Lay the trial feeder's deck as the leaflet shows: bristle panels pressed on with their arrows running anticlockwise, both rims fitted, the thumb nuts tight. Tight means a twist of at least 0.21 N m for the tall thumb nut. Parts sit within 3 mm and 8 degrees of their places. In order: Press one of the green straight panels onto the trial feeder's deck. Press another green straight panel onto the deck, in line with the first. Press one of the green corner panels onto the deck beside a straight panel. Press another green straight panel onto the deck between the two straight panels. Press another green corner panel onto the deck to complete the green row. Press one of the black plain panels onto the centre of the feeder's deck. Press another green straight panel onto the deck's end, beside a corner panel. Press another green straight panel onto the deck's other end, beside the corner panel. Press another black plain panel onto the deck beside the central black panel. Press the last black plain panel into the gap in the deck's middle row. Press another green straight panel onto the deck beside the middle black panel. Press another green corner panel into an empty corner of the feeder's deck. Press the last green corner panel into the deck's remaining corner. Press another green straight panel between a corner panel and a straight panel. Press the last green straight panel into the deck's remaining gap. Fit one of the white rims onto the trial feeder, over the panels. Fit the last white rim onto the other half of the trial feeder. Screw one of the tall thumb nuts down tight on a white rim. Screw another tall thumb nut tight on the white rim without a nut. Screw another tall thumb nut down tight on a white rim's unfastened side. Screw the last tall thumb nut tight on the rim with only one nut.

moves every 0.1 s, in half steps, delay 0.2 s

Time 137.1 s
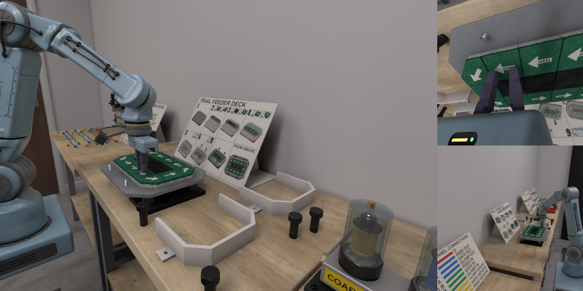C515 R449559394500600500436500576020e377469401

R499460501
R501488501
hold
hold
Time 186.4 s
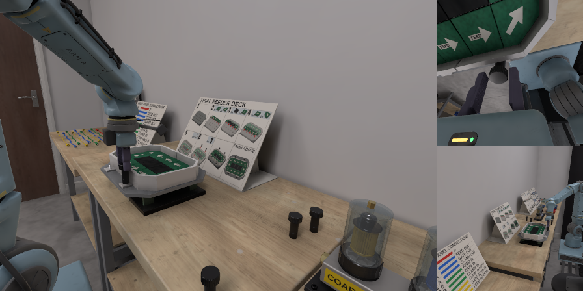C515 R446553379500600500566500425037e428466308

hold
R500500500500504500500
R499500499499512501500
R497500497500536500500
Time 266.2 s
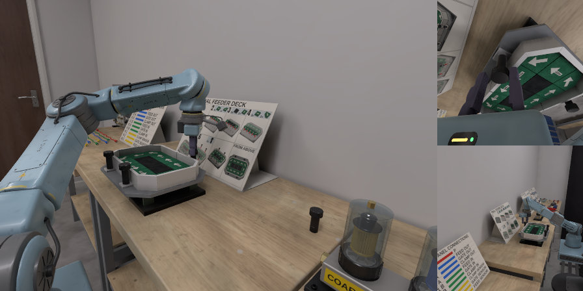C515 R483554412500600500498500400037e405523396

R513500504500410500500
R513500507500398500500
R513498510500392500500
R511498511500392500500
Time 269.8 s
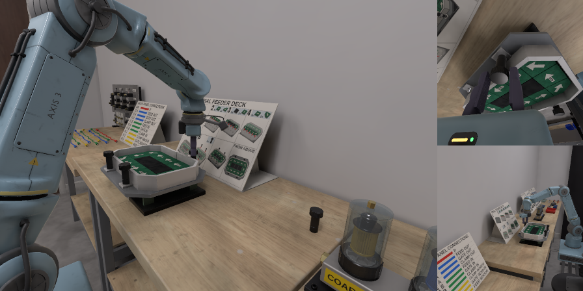C515 R483553413501600500514500401029e444475347

R496500499499530501500
R493500498499556501500
R490500498500580500500e480500508
R490500501499594499500
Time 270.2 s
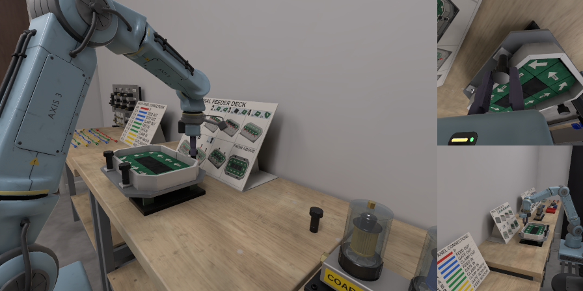C515 R483553413500600500504500400026e444476347

R489500503499602499500
R490500504499604499500
R493500507497606500500
R494500508497608500500
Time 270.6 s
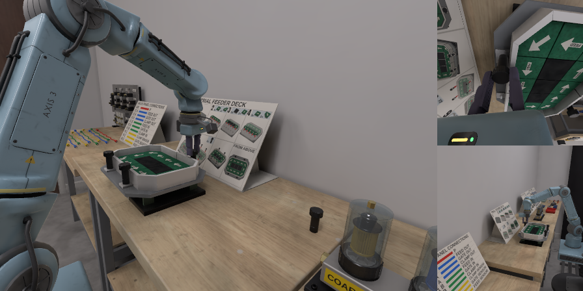C515 R481553414500600500441500419026e439476349

R497500508497608500500e476508524
R498500510497608500500
R501500510497612500500
R503500509497610500500
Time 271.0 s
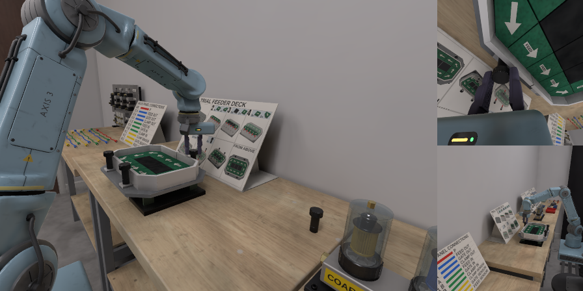C515 R480554416500600501401500486026e435477353

R506500509497608500500
R508500506497610500500e474520534
R510500504497610500500e471522534
R510500502497610500500e474522534
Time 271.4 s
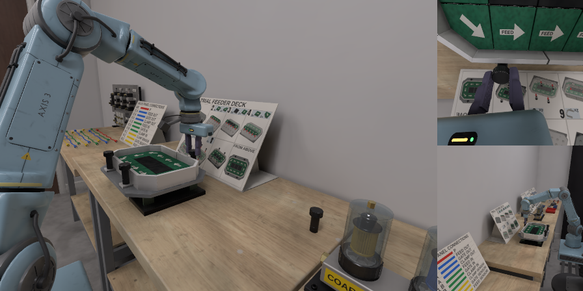C515 R480554419500600501424499565026e431479358

R511500500497610500500e474522534
R511500497497610500500e473524535
R511500495497612500500e471528536
R511500492497612500500e471530536
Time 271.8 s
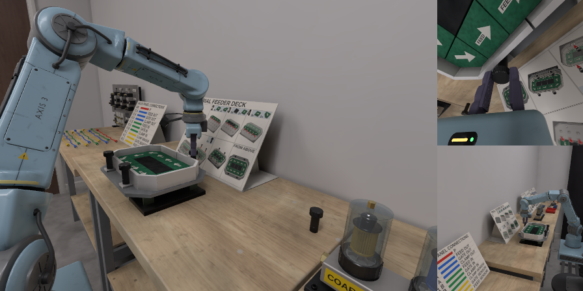C515 R483554420500600501497499600026e425484365

R510500490497610500500e470534538
R507500487497610500500e468538539
R504500487497612500500
R503500486499608501500
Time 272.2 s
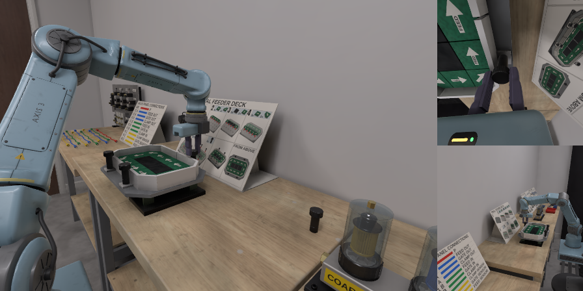C515 R485554419500600501573499569026e419490373

R500500486500608500500
R497500486499610499500
R496500487499610501500e474560545
R493500487500610500500
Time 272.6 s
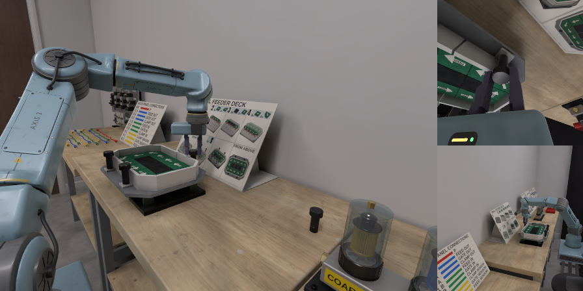C515 R486554416500600501600500491026e412499381

R490500490499610499500
R489500491499608499500
R489500494499604499500
R490500496499588499500
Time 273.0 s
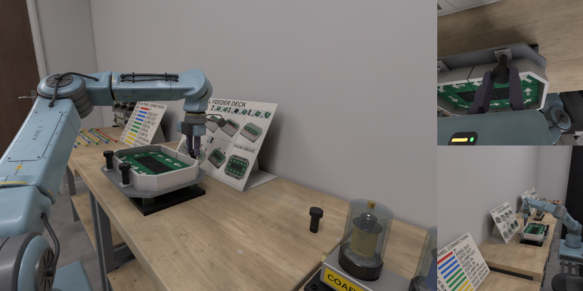C515 R485554414500600500561500420026e407512390

R493500498500562500500
R499500499500532500500
hold
R501500499
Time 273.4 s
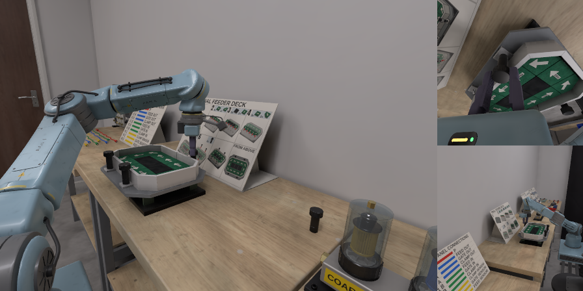C515 R483554413500600500501500400026e405523396

hold
R501500499500502500512
hold
hold
hold
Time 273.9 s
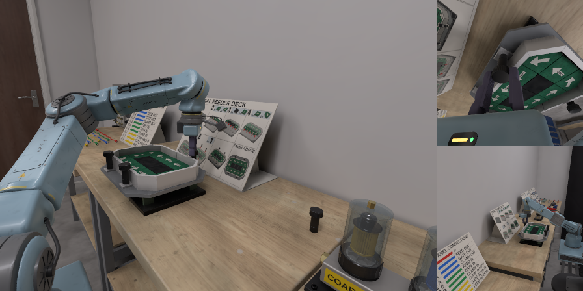C515 R483554413500600500497500400027e405524396

R500498497
R500494494
R503482492500496500500
R507464490500490500500
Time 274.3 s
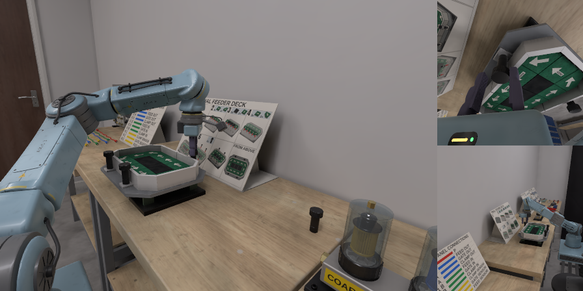C515 R483554413500600500496500400038e405524396

R524452482500470500500
R553452465500438500500
R573464452499414501500
R579482446500404500500
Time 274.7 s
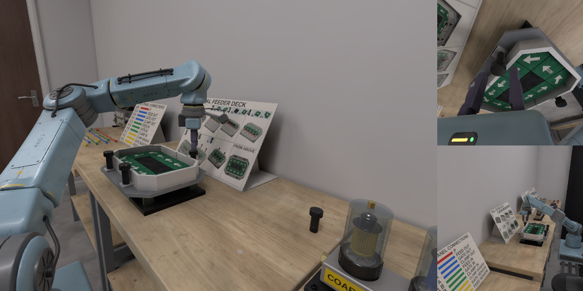C515 R487546409500600500514500401038e411511390

R579496446500402500500
R581506446500402500500
R580512447500402500500
R580516447500402500500
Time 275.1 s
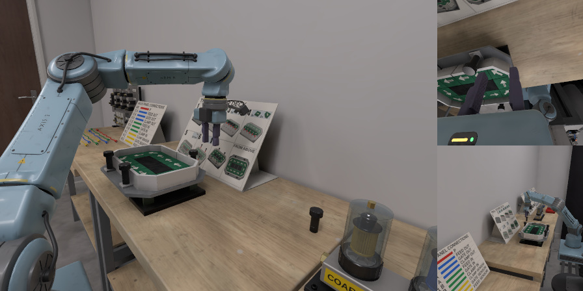C515 R502542399500600500570500429038e423498381

R581518446500402500500
R583522445501400501500e583480456
R579524446503402500500
R579528446501402499500
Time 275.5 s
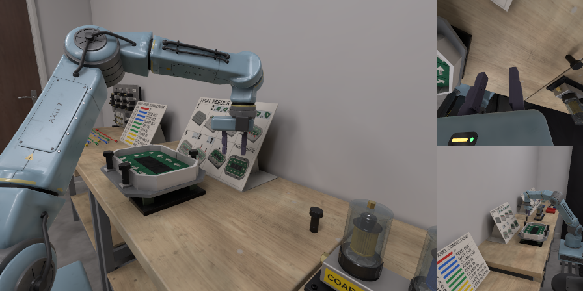C515 R520546387500600500600500496038e441488370

R579530446500402500500
R580532447500404500500
R580536447501404499500
R577538447501404499500
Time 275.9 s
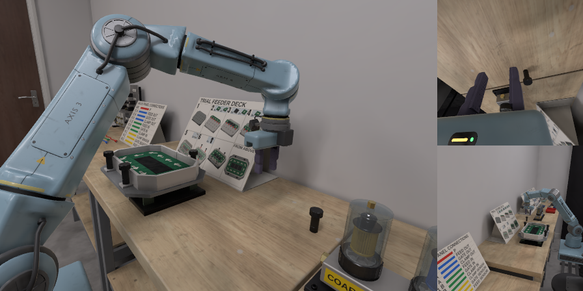C515 R537552375500600500576500565038e459487361

R567538454500416500500e570524474
R550534465500438500500
R530526479500462500500
R513514490500484500500
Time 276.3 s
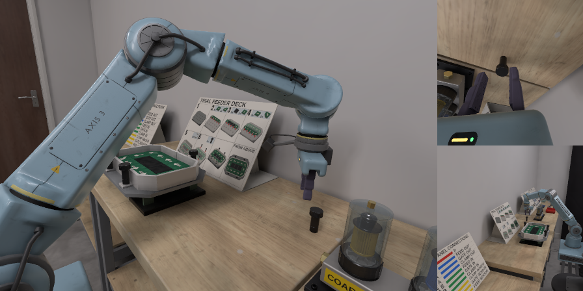C515 R554559364500600500516500599038e476490353

hold
hold
R499506504499502499500
R498514507
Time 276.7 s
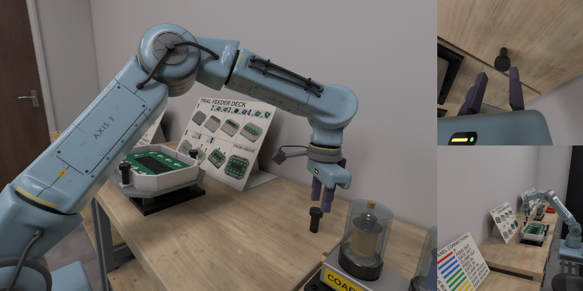C515 R558563361499600500498500600038e480493351

R498522507
R499526501
R499526499
R500524500
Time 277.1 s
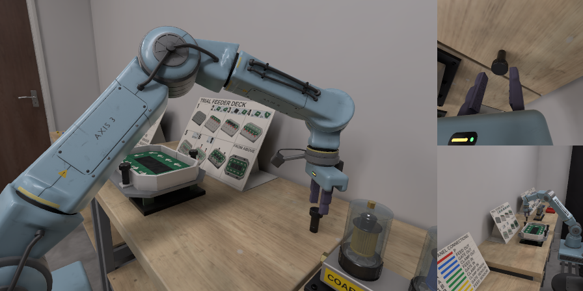C515 R558566362500600500498500600038e480493352

R500514500
R500504500500500500462
R500500497
R500500494
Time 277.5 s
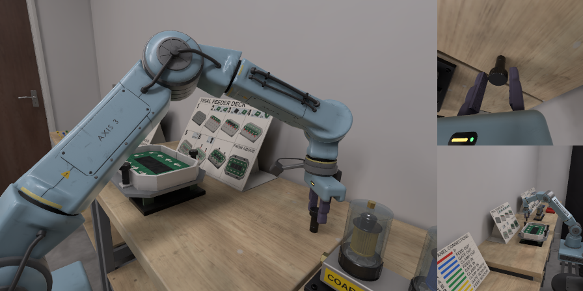C515 R558571362500600500498500600038e481495353

hold
hold
hold
hold
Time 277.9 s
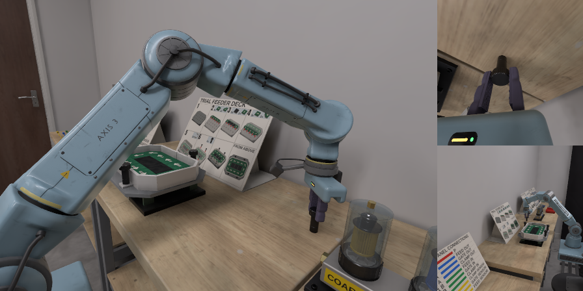C515 R558571361500600500498500600027e481494353

hold
R494480506500492500500
R481460515500480500500
R458446535501454499500
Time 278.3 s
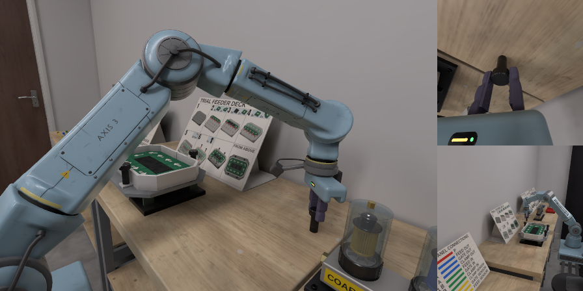C515 R558571361500600500498500600026e481494353

R440446553500430500500
R428446561500418500500
R424450563500416500500
R424456563500414500500
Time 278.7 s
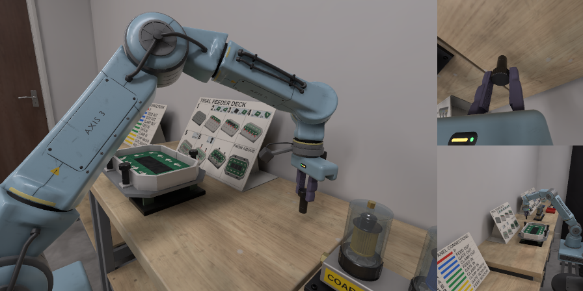C515 R550560368501600500466500594026e473487350

R423458564500412500500e453474489
R424464565501414501500
R423466564501414501500
R423466564500412500500
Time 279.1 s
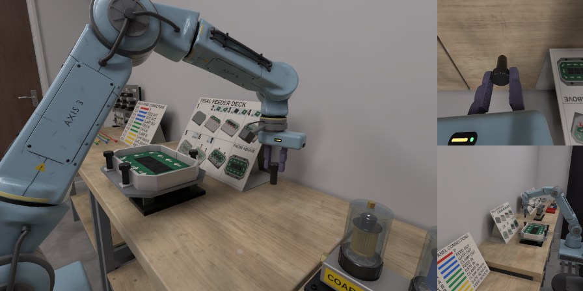C515 R533550382501600500415501553026e462480346

R421468565500412500500
R424472565500414500500
R424474565501412501500
R424474565501412501500
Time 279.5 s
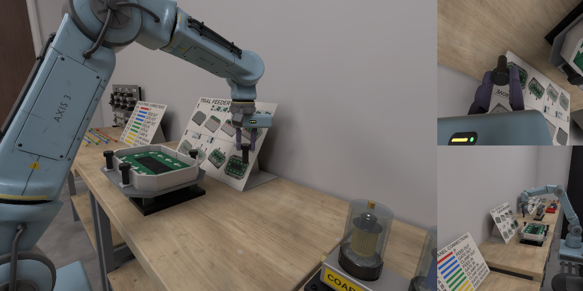C515 R514542399501600500402501481026e454476344

R421478565501412501500
R420482567500410500500
R423486564500412500500
R423492567500410503500
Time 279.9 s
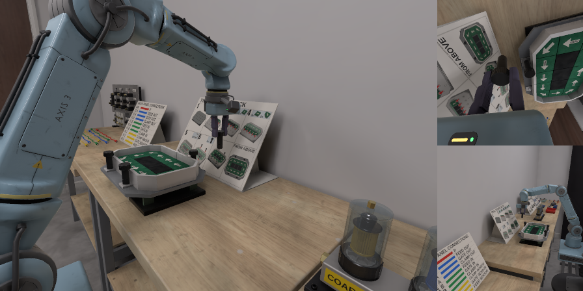C515 R498537411500600501430501429026e452476345

R423496567501410501500
R420504567501410501500e487516538
R420514564500412500500
R427538563500416500500
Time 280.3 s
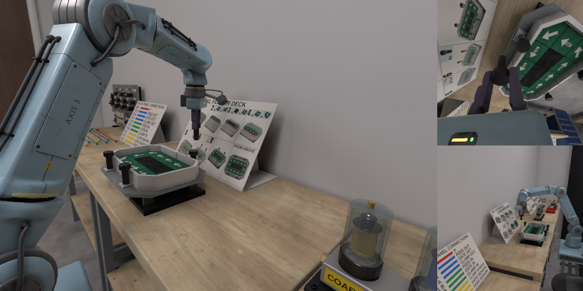C515 R481535426500600500491500400026e450479351

R440556553501428501500
R458560535501452501500
R479552515500478500500
R494530503
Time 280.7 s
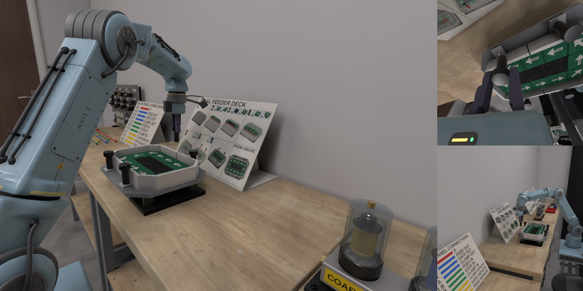C515 R465542439500600500551500414026e448483360

hold
hold
hold
hold
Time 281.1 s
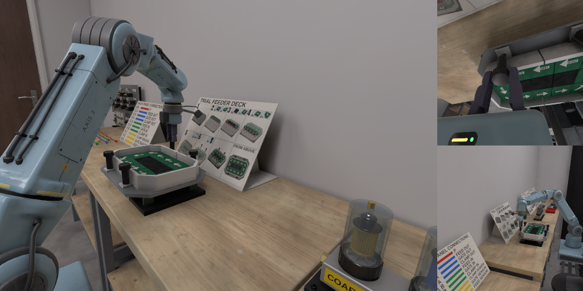C515 R463549441500600500559500420026e449485362

R499502496
R496506493
R497510494
R500512500
R500512500
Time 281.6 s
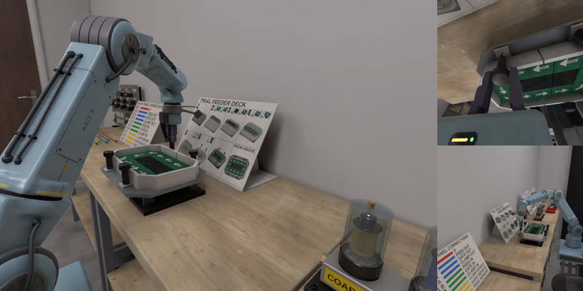C515 R462550440500600500559500419026e448484362

R500512500
R499510501
R500510503
R499506501500504500500
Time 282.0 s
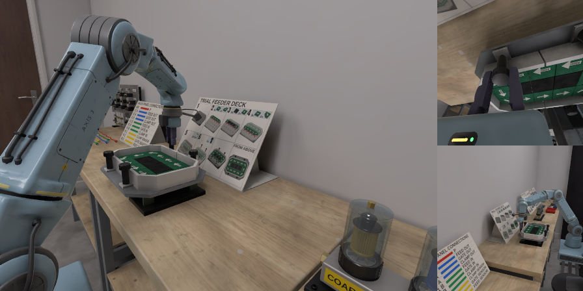C515 R462553440500600500559500419026e449485362

R500504503501516501500
R497504500501540499500
R494504500501564499500
R492504500501586499500
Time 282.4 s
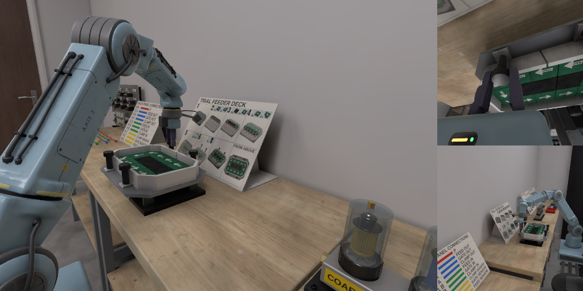C515 R462553440500600499555500417026e448485363

R490504501501598499500
R491504503500604497500
R490504504499606499500
R491504506499606499500
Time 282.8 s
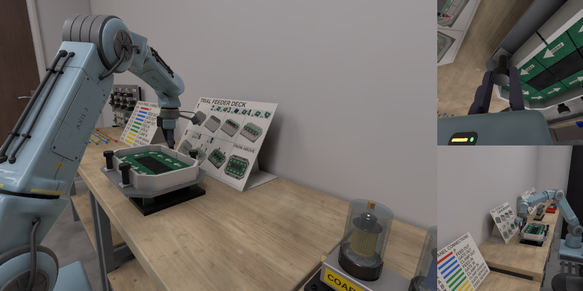C515 R460553440499600500499500400026e444484362

R491504508499604499500e467504512
R493504510499606499500
R497504511499608499500
R498504513499608499500
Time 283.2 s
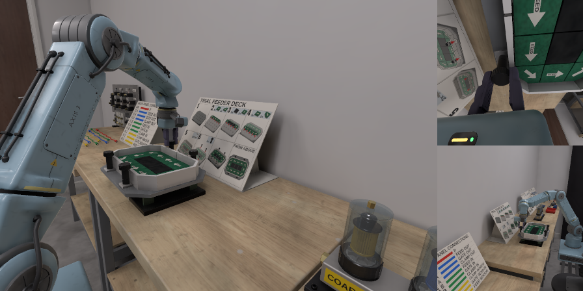C515 R457554441499600501428500431026e439484364

R501504513497612497500
R501504513496610499500
R504504513497612500500
R507502513499616499500e470516524
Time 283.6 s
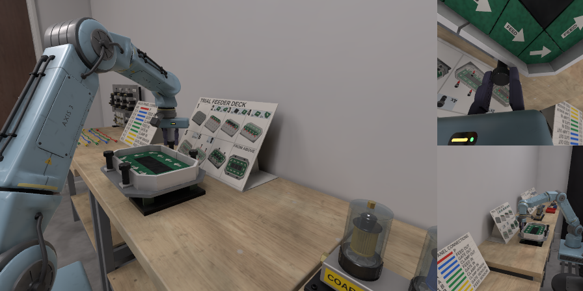C515 R457554444500600501401500516026e432486368

R510502510499616499500e470518524
R511502509499616499500
R511502506499616499500
R513502504499616499500
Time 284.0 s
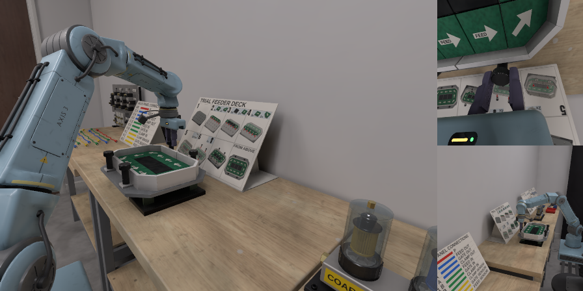C515 R458554446500600501439500579026e428489371

R513502502497614500500
R513502499497616500500
R510502496499614499500e469520519
R509502494499614499500e464522521
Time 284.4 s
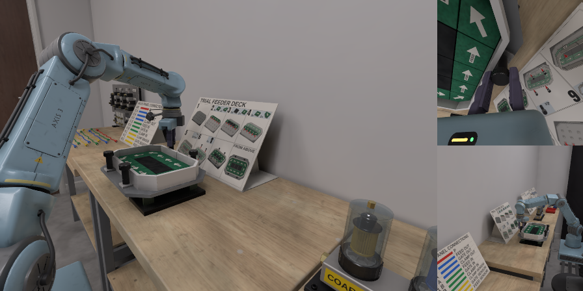C515 R461554446500600500522500598026e423492375

R507502493499616499500
R506500492499616499500
R503500492500616500500
R500500492500616500500
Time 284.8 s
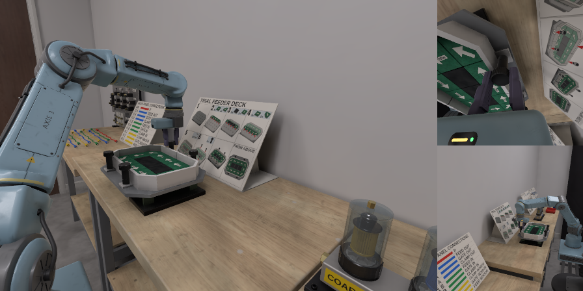C515 R463554444500600500588500548026e416496378

R497500491500616500500
R494500491500618500500e457542525
R493500493500616500500
R493500496500610500500
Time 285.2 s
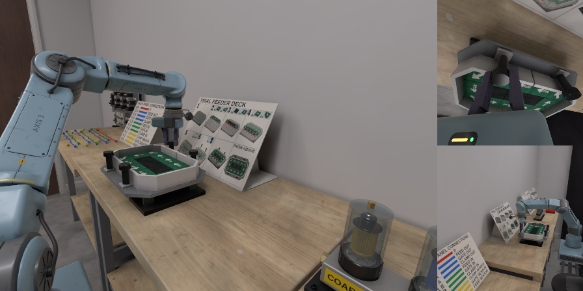C515 R463554441499600500588500453026e406504383

R493500498500596500500e466554531
R494498500499574499500e470564535
R497498503500540497500
R500498503501514499500
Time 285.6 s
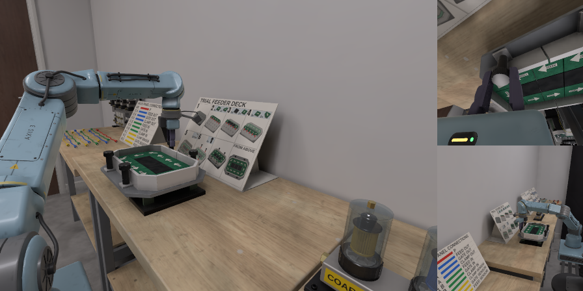C515 R461554440499600500539501408026e400511387

hold
hold
R501494501501500499511e500506503
R501492499e499508504
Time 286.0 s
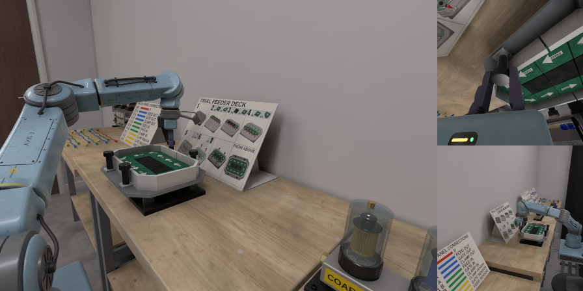C515 R460554440499600500522500402026e398516390

R504490496501496499500e499506504
R506490494500488500500e501500501
R509490494500464500500
R511490497501438499500
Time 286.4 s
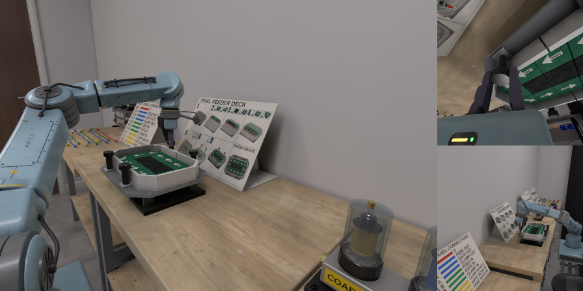C515 R460554440499600500523500403026e397518391

R513494504500412500500e529446472
R511502511500392500500
R510500513500386500500
R507500516500386500500
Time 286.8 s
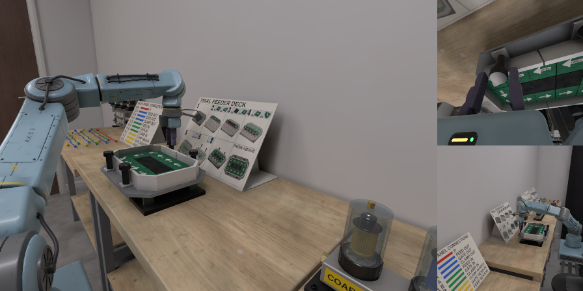C515 R463553440499600500563500422037e401511388

R503500517500386500500
R500498517501386501500
R496500515501386501500
R494500514500388500500e530480488
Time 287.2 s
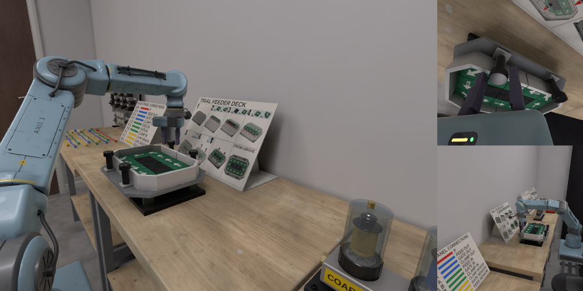C515 R464553443500600500600500499037e410501382

R488498514500386500500e526484489
R487500513499386501500
R486500505499384501500
R484500504501386501500
